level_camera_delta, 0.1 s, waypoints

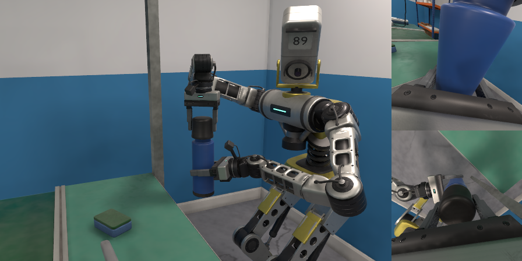R 20 240 1018, 0 100 0, -97 0 24, 72. L 7 392 1026, -91 18 38, 39 0 92, 72. Camera 476, 0 24 97, 100 1 0

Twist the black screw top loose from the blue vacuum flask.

R500499500500500500538 L500494500500498501490
